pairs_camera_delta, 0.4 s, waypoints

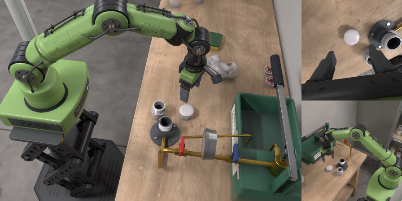R 138 -35 976, 0 60 80, -56 66 -50, 73. Camera 914, 0 -60 -80

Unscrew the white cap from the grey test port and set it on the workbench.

done
